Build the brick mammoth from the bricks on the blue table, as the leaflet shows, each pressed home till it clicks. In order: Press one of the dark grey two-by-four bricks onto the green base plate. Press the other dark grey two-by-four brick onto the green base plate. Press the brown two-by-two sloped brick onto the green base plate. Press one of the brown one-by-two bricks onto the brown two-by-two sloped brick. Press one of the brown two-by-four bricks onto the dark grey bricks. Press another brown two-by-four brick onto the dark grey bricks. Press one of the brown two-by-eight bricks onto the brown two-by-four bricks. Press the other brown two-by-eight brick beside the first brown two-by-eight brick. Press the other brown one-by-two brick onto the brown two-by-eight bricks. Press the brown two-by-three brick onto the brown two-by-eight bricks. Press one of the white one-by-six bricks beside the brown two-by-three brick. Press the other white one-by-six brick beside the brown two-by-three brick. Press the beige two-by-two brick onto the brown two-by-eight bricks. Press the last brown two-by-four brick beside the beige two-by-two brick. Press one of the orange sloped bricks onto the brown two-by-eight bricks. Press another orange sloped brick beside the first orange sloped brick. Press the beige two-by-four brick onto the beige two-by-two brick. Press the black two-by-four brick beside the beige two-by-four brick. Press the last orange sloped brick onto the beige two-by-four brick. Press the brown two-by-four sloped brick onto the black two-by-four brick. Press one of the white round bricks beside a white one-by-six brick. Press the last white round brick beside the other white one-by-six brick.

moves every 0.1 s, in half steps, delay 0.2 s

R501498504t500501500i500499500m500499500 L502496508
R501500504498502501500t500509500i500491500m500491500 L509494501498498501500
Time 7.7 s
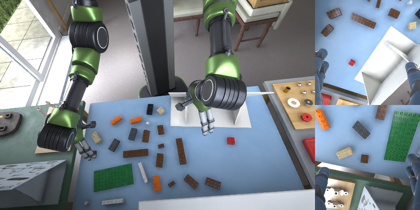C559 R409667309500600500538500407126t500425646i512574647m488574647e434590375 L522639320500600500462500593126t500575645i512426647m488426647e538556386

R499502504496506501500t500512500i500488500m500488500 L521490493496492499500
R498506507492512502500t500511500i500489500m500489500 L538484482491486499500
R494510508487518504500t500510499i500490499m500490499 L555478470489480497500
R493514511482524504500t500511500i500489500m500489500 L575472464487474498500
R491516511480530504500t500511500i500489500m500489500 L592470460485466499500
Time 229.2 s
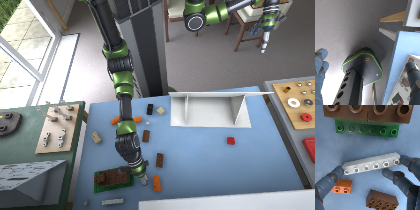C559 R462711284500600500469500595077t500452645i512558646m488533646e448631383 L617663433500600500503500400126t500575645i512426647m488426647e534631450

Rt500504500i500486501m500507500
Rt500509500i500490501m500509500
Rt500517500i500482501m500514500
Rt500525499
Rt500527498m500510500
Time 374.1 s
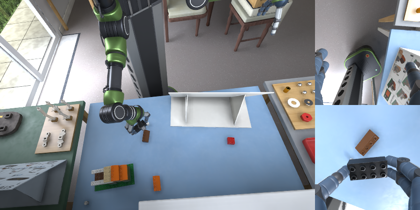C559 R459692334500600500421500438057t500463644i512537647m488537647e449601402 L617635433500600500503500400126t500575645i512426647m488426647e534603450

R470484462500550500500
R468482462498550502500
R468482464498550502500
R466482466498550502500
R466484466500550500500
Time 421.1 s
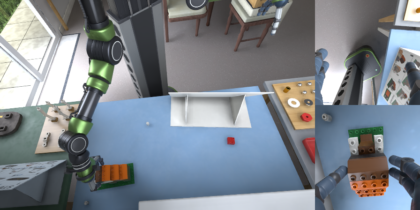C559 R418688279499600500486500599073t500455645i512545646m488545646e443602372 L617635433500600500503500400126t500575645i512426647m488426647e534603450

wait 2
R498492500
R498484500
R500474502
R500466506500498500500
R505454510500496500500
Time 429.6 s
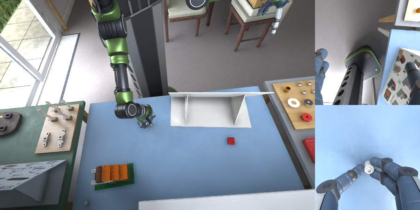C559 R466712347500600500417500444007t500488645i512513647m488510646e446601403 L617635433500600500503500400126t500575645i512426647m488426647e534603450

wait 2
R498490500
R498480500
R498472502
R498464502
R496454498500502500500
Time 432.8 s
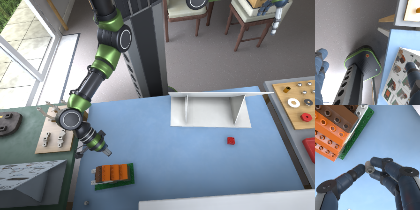C559 R424678301496600502426496567006t500489645i512513646m488510646e450603388 L617635433500600500503500400126t500575645i512426647m488426647e534603450

R438512431500548502500
R445516435500544502500i500495498
R455524448500538502500
R468532464498528502500
R479536479498518502500
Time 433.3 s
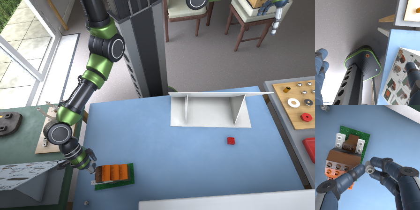C559 R413680289496600505450494587006t500489645i512513646m488510646e443603375 L617635433500600500503500400126t500575645i512426647m488426647e534603450

R487536489
R494532494i500496499m500498500
R498528498500502500500t500502500i500497499
hold
hold
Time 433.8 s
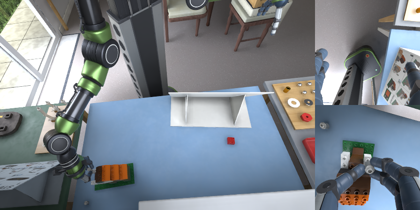C559 R407686283496600505465494593006t500489645i512513646m488510646e440602369 L617635433500600500503500400126t500575645i512426647m488426647e534603450

Rt500503499
R498500502
hold
hold
R500500502498500500500
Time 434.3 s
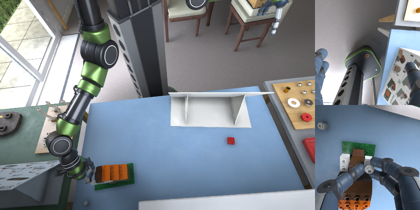C559 R407689282496600505465494594006t500488646i512513646m488509647e440601368 L617635433500600500503500400126t500575645i512426647m488426647e534603450

R500500504496500494500
R500500504491500490500
R498500504491500490500
hold
R500502502498500496500
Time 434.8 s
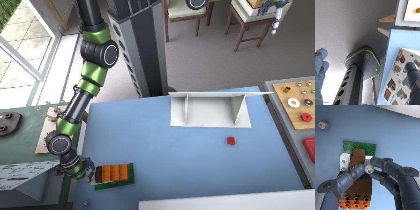C559 R407689282499600503465497594006t500488646i512513646m488509647e439602368 L617635433500600500503500400126t500575645i512426647m488426647e534603450

hold
R500504500
hold
R500502502
R500500502
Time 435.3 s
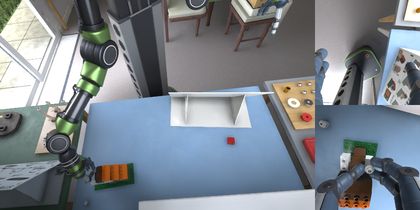C559 R407690282501600501465499594006t500488646i512513646m488509647e439602368 L617635433500600500503500400126t500575645i512426647m488426647e534603450

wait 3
R498500504
hold
R498500506
R498500504
R498500504
R498500502
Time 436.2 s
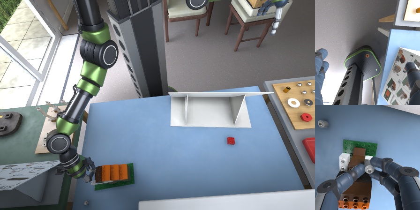C559 R407691283501600501465499594006t500488646i512513646m488509647e439602368 L617635433500600500503500400126t500575645i512426647m488426647e534603450

hold
hold
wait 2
R500500500
hold
R502500500
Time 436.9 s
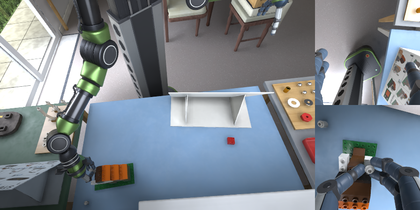C559 R407691283501600501465499594006t500488646i512513646m488509647e439601368 L617635433500600500503500400126t500575645i512426647m488426647e534603450

hold
hold
hold
hold
hold
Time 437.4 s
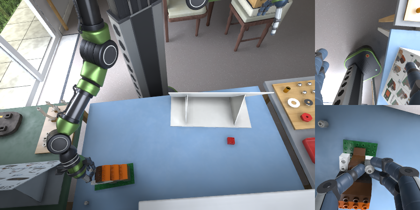C559 R407691283501600501465499594006t500488646i512513646m488509647e439601368 L617635433500600500503500400126t500575645i512426647m488426647e534603450

R500500502t500505498i500496499m500498499
R500502502m500497499
R500504502i500495499
R500504502
R498506502t500505498i500495498
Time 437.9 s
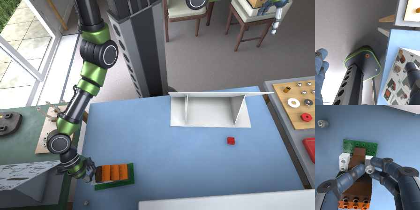C559 R408691283501600501465499594005t500489645i512513646m488509647e439601368 L617635433500600500503500400126t500575645i512426647m488426647e534603450

Rt500506498i500494498m500496498
R498506502m500495498
R500506504t500507497
R498506502i500494498
R498506502
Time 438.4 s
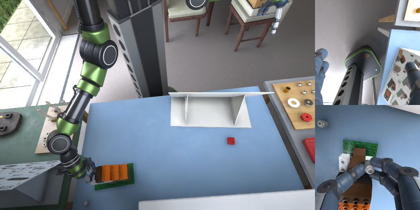C559 R407691283501600501465499594005t500489645i512513646m488509646e439601368 L617635433500600500503500400126t500575645i512426647m488426647e534603450

Rt500506498i500493498
hold
R498502502
hold
R500500502
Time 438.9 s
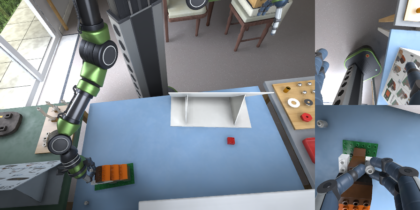C559 R407692282501600501465499594004t500489645i512513646m488509646e439601367 L617635433500600500503500400126t500575645i512426647m488426647e534603450

hold
R498500502
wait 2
Rt500503499i500497499m500498499
Rt500501500i500501500m500501500
Rt500499500i500502500m500502500
Rt500497500i500503500m500503500
Rt500496500i500504500m500504500
Rt500494500i500505500m500508500
Rm500508500
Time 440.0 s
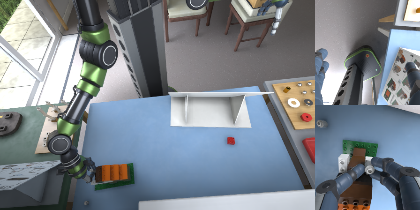C559 R407692283501600502465499594009t500487645i512515646m488510646e439601367 L617635433500600500503500400126t500575645i512426647m488426647e534603450

Ri500501500m500505500
R500498502i500499500
hold
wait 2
R500490502
R500482502
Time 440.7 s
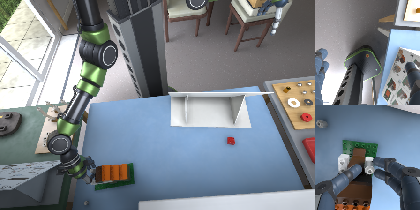C559 R407692283501600501465499594019t500481645i512517646m488518646e439601367 L617635433500600500503500400126t500575645i512426647m488426647e534603450

R498474502
R498466502
R498458498
R496452492500502500500
R489456477496508500500
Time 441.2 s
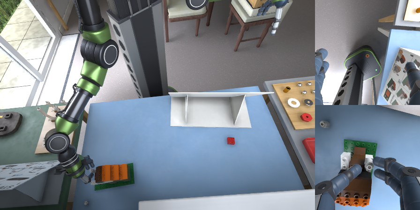C559 R407689283501600501465499594019t500481645i512517646m488518646e439602369 L617635433500600500503500400126t500575645i512426647m488426647e534603450

R480464461494514498500
R473476441490520499500
R468488428488524499500
R468498422486524499500
R468502422486524499500
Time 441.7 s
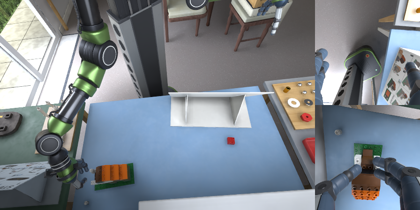C559 R404681276502600498472502596019t500481645i512517646m488518646e439601367 L617635433500600500503500400126t500575645i512426647m488426647e534603450

R472504429488520499500
R477504439490518499500
R481504451490514501500
R484504461492512500500
R486502469494510500500
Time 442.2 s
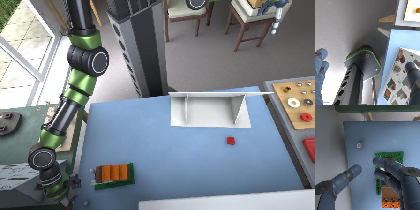C559 R399682262502600491486510598019t500481645i512517646m488518646e433598356 L617635433500600500503500400126t500575645i512426647m488426647e534603450

R489502475494508500500
R491500484
R496500492
hold
hold
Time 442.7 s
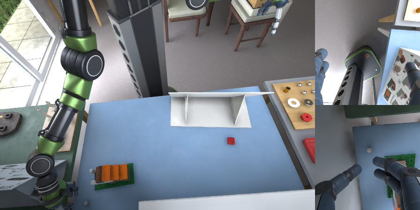C559 R396683255501599486492514599019t500481645i512517646m488518646e431596351 L617635433500600500503500400126t500575645i512426647m488426647e534603450

R500498502
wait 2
R498508502e500508498 L500508502e500510500
R500522502e500524498 L500524502e500524500
R500542502e498538496 L500544502e500540500
R500558502e498546494 L500560502e498550500
R500562502e496550494 L500564502e498554500
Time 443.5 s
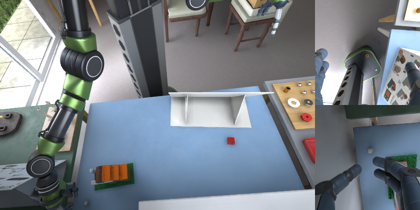C559 R396683255501599486493514599019t500481645i512517646m488518646e430596350 L617636433500600500503500400126t500575645i512426647m488426647e534604450

R500558502e498554496 L500560502e498556500
R500554502e500556498 L498556504e500556500
R498554502e500556498 L498556504e500556500
R500554502e500556500 L500554504e500556500
R500548502e500558502 L500550502e502556500
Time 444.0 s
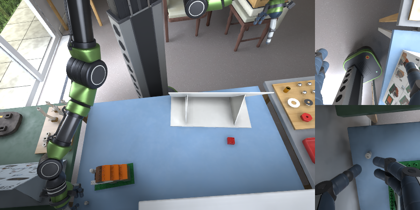C559 R396696254501599486493514599019t500481645i512517646m488518646e430606350 L617648433500600500503500400126t500575645i512426647m488426647e534614450

R500534502e502554506 L500536502e504550500
hold
hold
hold
hold
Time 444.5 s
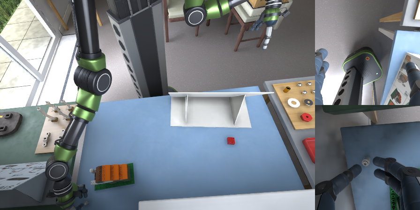C559 R396704254501599486493514599019t500481645i512517646m488518646e430617350 L617657433500600500503500400126t500575645i512426647m488426647e534625450

Rt500496500i500504500m500503500
R500502498t500494500i500506500m500506500 L500502502
R502504494
R502506492
R503506490
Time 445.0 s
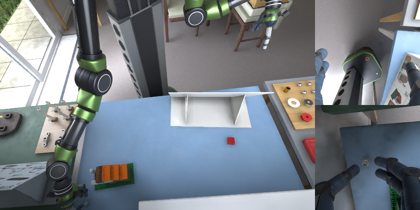C559 R396705254501599486493514599025t500479645i512520646m488520646e430617350 L617657433500600500503500400126t500575645i512426647m488426647e534625450

R504506492
R504506492502500500500
R502510494
R502512498
R502512500
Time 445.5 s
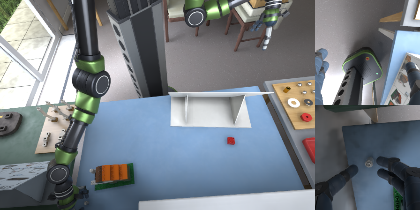C559 R397706252501599486493514599031t500476645i512523646m488524646e429616347 L617657433500600500503500400126t500575645i512426647m488426647e534625450

R500510500
R500512502
R500512502
R500514504
R500514502
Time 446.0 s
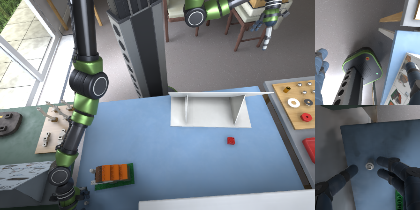C559 R397709252501599487493513599031t500476645i512523646m488524646e428614345 L617657433500600500503500400126t500575645i512426647m488426647e534625450

R498514502
R498512502
R500508502
hold
hold
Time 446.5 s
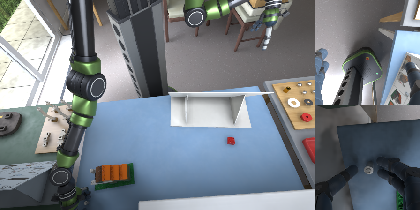C559 R397712252501599487493513599031t500476645i512523646m488524646e427613343 L617657433500600500503500400126t500575645i512426647m488426647e534625450

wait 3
Rt500504500i500496500m500496500
Rt500505500i500495500
Rt500505500m500496500
Rt500505500i500495500m500496500
Rt500505500i500495500m500496500
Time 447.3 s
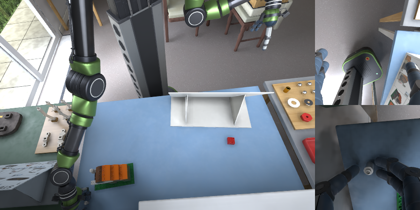C559 R397713252501599487493513599024t500479645i512520646m488521646e427613342 L617657433500600500503500400126t500575645i512426647m488426647e534625450

Rt500505500i500495500m500496500
Rt500505500i500495500m500496500
Rt500505500i500495500m500496500
Rt500505500i500495500m500496500
Rt500505500i500495500m500496500
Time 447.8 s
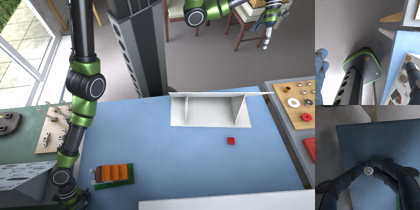C559 R397713252501599487493513599013t500486645i512514647m488516646e427613342 L617657433500600500503500400126t500575645i512426647m488426647e534625450

Rt500502499i500499499m500499499
Rt500505497i500497498m500497498
hold
Rt500505498i500496499m500496499
Rt500504499
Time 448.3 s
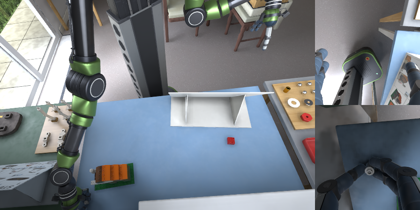C559 R397713252501599487493513599007t500489645i512511646m488514646e427613342 L617657433500600500503500400126t500575645i512426647m488426647e534625450

hold
hold
R498490504
R498482504
R498472506
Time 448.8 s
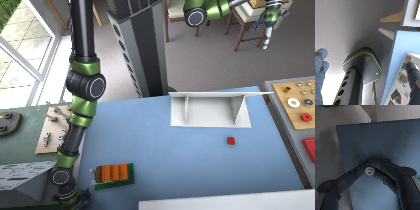C559 R397712252501599487493513599006t500489645i512511647m488514646e427613342 L617657433500600500503500400126t500575645i512426647m488426647e534625450

R498466508
R499458510
R501452514
R501438518500496500500
R501424520500490500500
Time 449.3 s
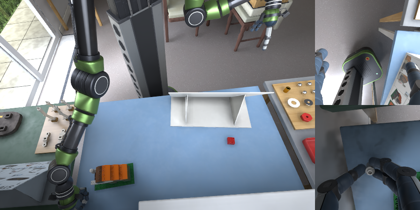C559 R397707253501599487493513599006t500489645i512511647m488514647e429615346 L617657433500600500503500400126t500575645i512426647m488426647e534625450

R501406524498486502500
R506398530500482502500
R514408539502476502500
R522426547504468502500
R531450550506460502500
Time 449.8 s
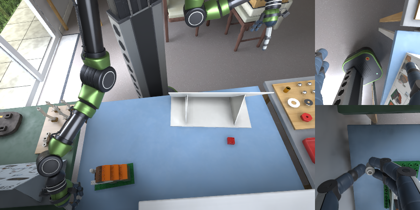C559 R397691257501599486485514598006t500489645i512511647m488514646e433620356 L617657433500600500503500400126t500575645i512426647m488426647e534625450

R537468550508456502500
R538482546508454502500
R538490540508454502500
R534502532506462502500
R527512527504474502500
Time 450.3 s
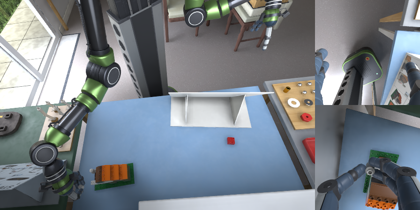C559 R404682266502600491459509591006t500489645i512511647m488514646e436622362 L617657433500600500503500400126t500575645i512426647m488426647e534625450

R517522521502484500500
R511528515
R505528510
R502524506
R500516502
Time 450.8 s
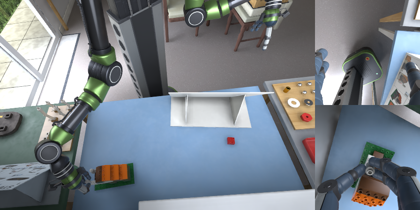C559 R408686270503600494445507583006t500489645i512511647m488514646e437622364 L617657433500600500503500400126t500575645i512426647m488426647e534625450

hold
hold
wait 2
R500500502502500502500
R502502502506502502500
R504504500
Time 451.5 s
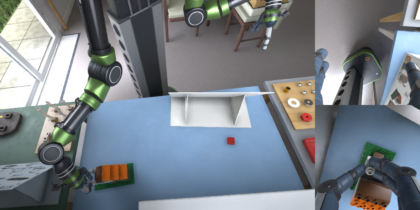C559 R408689271503600494445507583006t500489645i512511647m488514646e437622364 L617657433500600500503500400126t500575645i512426647m488426647e534625450

R504506500504500502500
R502506500
R498506500
R498504502t500503499m500495498
R498504502
